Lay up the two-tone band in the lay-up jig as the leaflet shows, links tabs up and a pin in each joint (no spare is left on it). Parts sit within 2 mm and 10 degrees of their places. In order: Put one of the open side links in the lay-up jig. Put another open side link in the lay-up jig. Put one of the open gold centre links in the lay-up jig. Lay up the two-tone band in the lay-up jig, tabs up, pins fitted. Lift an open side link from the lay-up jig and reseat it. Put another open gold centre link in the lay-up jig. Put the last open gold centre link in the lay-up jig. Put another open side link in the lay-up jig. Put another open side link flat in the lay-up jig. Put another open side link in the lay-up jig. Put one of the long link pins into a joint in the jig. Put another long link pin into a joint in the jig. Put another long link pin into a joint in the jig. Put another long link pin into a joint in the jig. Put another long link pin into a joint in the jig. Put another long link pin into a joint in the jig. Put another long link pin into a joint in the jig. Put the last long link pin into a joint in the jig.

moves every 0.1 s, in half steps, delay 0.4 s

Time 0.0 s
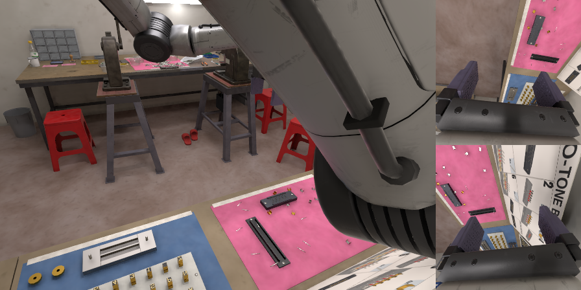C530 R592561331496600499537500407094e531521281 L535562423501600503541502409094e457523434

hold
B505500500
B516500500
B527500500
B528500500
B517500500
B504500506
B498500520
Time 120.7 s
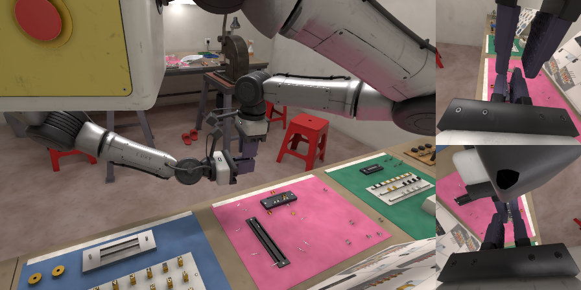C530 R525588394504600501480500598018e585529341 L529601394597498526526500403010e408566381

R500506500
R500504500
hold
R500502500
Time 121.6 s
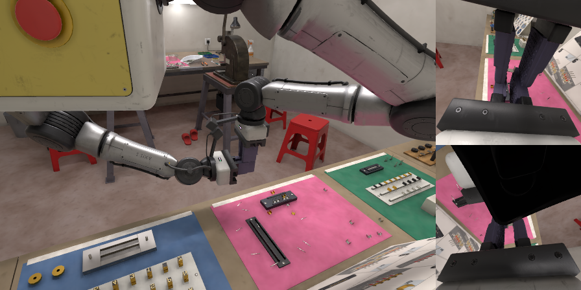C530 R525591394504600501480500598018e584530340 L529601394597498526526500403010e408566381

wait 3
R500500500500500500497
hold
hold
R500500500500500500497
hold
R500500500500500500497
hold
hold
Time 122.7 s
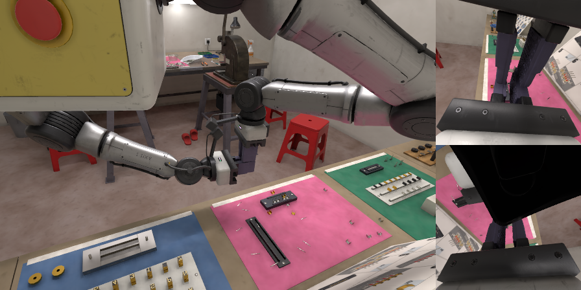C530 R525591394504600501480500598015e584530340 L529601394597498526526500403010e408566381

hold
hold
L500500500500500500514
hold
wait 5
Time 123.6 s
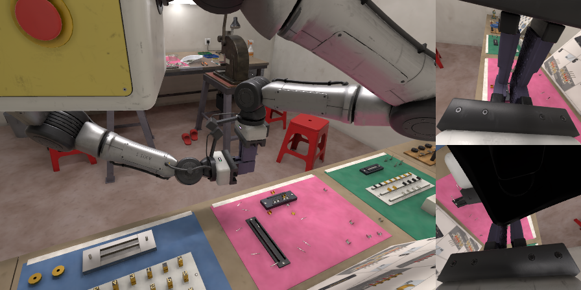C530 R525591394504600501480500598010e584530340 L529601394597498526526500403010e408566381

hold
hold
hold
R502496502 L492500500500498500500
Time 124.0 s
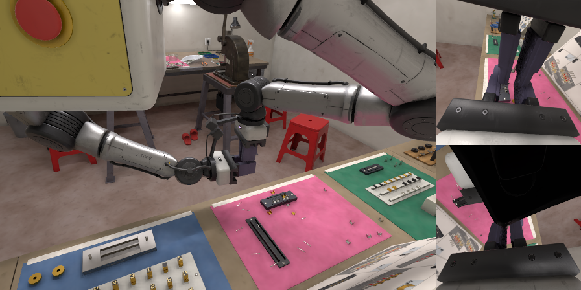C530 R525591394504600501480500598010e584530340 L529601394597498526526500403024e408566381

R506492504 L484500499500496500500
R510492504 L468500497500494500500
R514498505500502500500e506490498 L456498498500492500500
R525502511500512500500 L446498500500492500500
R535504513500524500500 L442496503500492500500
R543506516500530500500 L442492509500490498500
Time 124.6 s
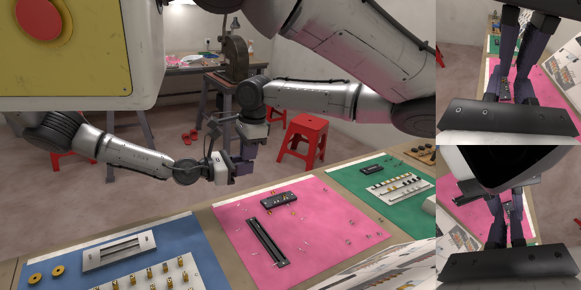C530 R526590395504600501480500598010e584529340 L527600394596498528528500404024e406567380

R547512514500534500500 L442490513500490498500
R545516514500536500500e499500478 L441490515500490500500
R545520512500536500500 L439490517500490500500
R540526508500536500500 L437488519500490500500
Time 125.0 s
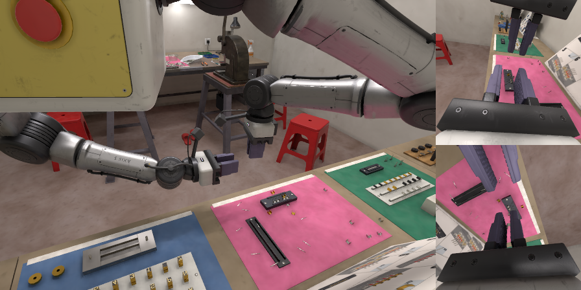C530 R532590397504600500491500600010e586526340 L515600394594499534534500406024e394571376

R538530506500536500500 L437486523500490500500
R534534507500536500500 L437486525500490498500
R532538505500536498500 L437486527502490498500
R528540503500534498500 L435486529502490500500
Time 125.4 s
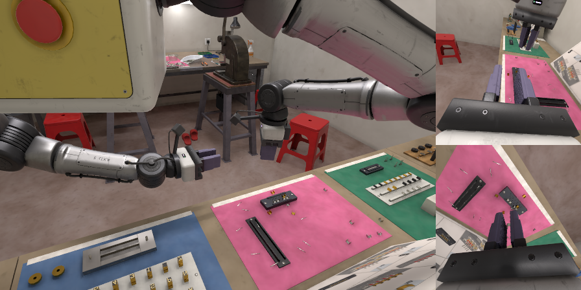C530 R542594399503600499518500598010e586525335 L502598398591499541541500409024e381574373

R524542503500534500500 L435486531500492500500e444486504
R520544501500536500500 L435486533500492500500
R516546501500536500500 L436484537500490500500
R512546501500534500500 L437484535500490500500
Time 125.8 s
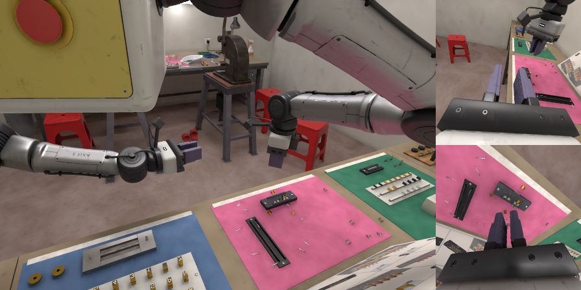C530 R550602399503600498543500590010e583530331 L488595403588498547547500412024e369573371

R512548501500536498500 L438484537500490498500
R508548502500536498500 L436486539500490498500e452478504
R506548500500534500500 L438486539500490500500
R504544500502534500500e461542488 L440484539500490500500
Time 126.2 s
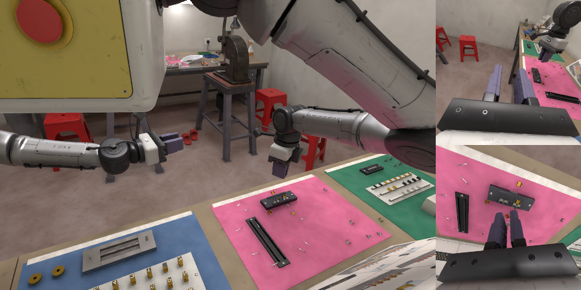C530 R554612399502600497565501576010e578537328 L474592410585499553553500415024e357570371

R504540498500536500500 L442484539500490500500
R500528500500532500500 L447488534500492500500
R502514502500524498500 L455490530502492500500
R502510500 L471492521
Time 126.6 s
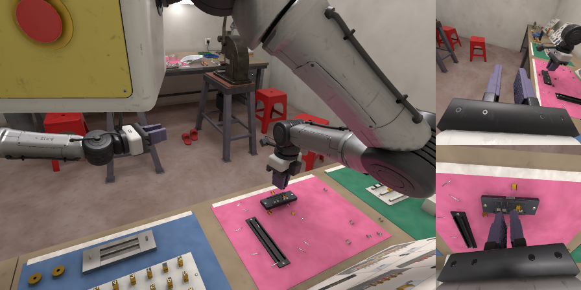C530 R555622398502600496583501556010e572546326 L461588419581499559559500419024e346566371

R502512498500504500500 L483496513500496500500
R500510500
R500506500 L498500502
hold
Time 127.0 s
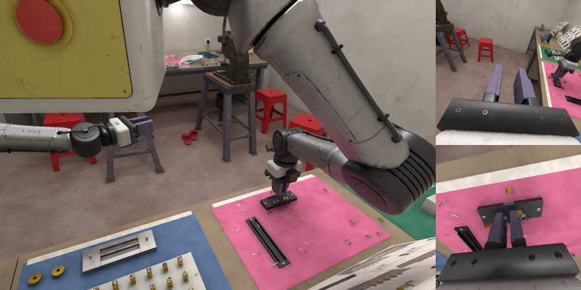C530 R555627398501600496593500538010e565552324 L450586426577498564564500423024e339562371

hold
hold
R502502502
hold
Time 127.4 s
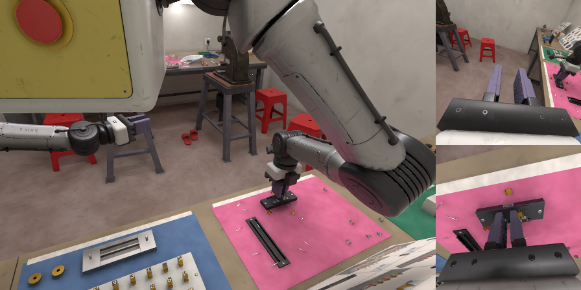C530 R555629397501600496593501537010e564553324 L449585427576498565565500424024e337561370

R502502502
R500502500
R500502500
R500502500
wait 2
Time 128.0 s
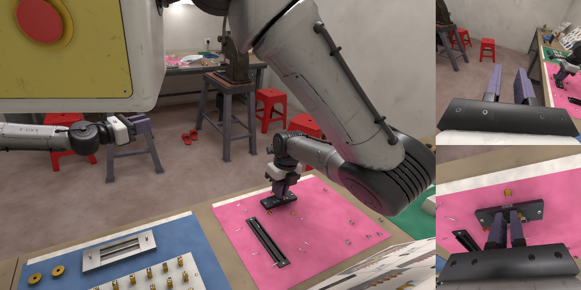C530 R556629398501600496593501537010e564554325 L449585427576498565565500424024e337561371

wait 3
R500502500
R500504500
R500506500
R500506500
R500506500
hold
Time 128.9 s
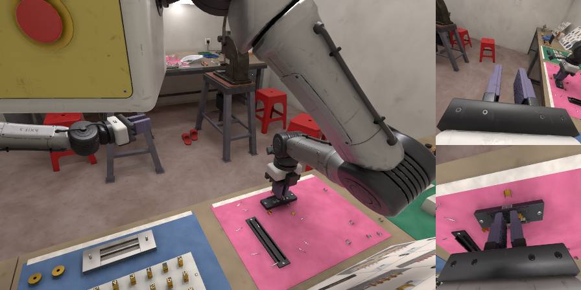C530 R556630398501600496593501537010e564554325 L449585427576498565565500424024e337561371

hold
hold
hold
hold
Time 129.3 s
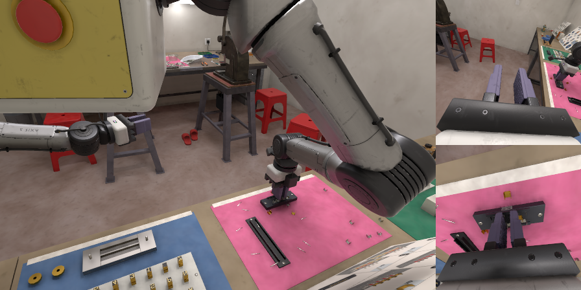C530 R556631398501600496593501537010e564554325 L449585427576498565565500424024e337561371

hold
hold
hold
hold
R500502500500500500508
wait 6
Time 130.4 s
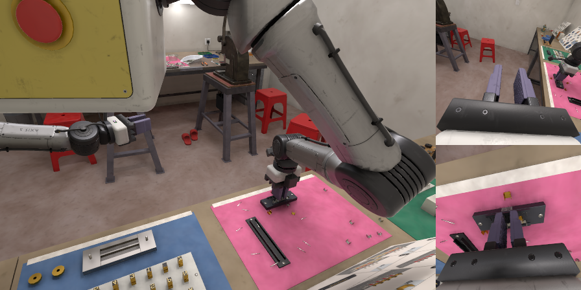C530 R556632398501600496593501537012e563554325 L449585427576498565565500424024e337561371

hold
R500492500
R500486500
R500480502
R498480506
R491482526
R484490547
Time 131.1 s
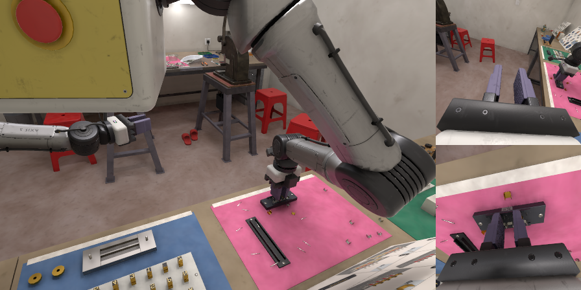C530 R555631398501600496593501537018e564554325 L449585427576498565565500424024e337561371

R482504553
R486518545
R491522524
R496518510
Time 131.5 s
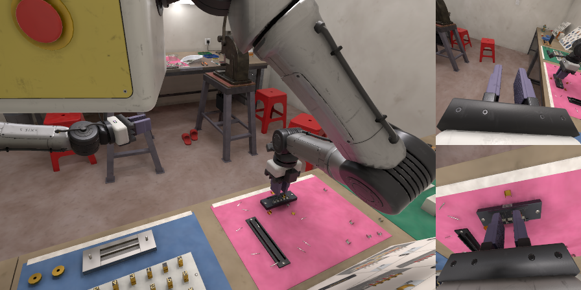C530 R555627400501600496593500537018e565554326 L449585427576498565565500424024e337561371

R500514502
R500512500
R500508500
R500506500
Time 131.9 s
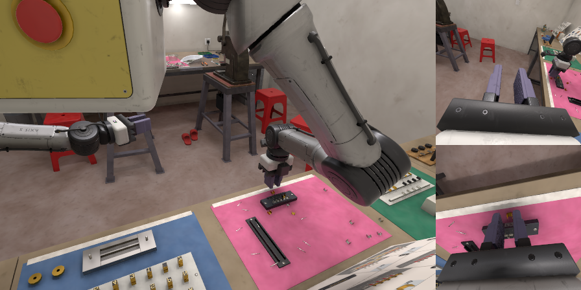C530 R552630409501600496593501537018e562558334 L449585427576498565565500424024e337561370

hold
hold
hold
R500504500
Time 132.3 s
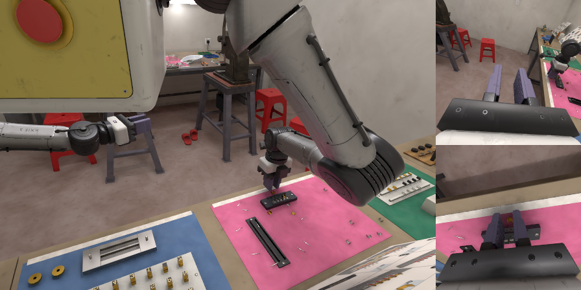C530 R552632409501600496593501537018e561559335 L449585427576498565565500424024e337561371

R500508500
R500510500
R500510500
R500508500
hold
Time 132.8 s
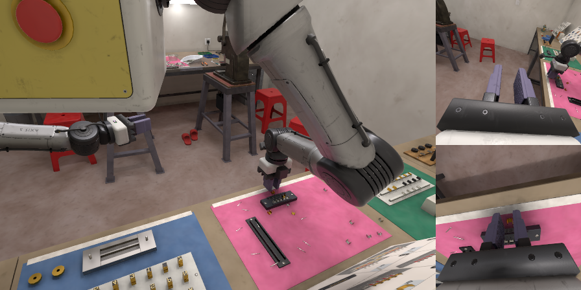C530 R552633409501600496593501537018e561559335 L449585427576498565565500424024e337561371

hold
R500500500500500500497
hold
hold
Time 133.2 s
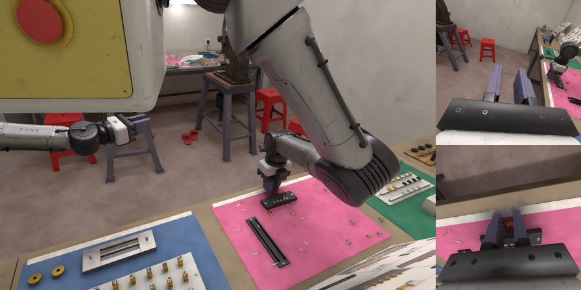C530 R552635409501600496593501537018e560560336 L449585427576498565565500424024e337561371

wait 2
R500500500500500500497
hold
R500500500500500500497
hold
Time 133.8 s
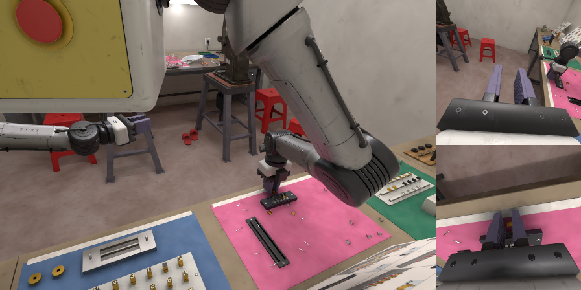C530 R552635409501600496593501537015e560560336 L449585427576498565565500424024e337561371

hold
hold
hold
R500482500
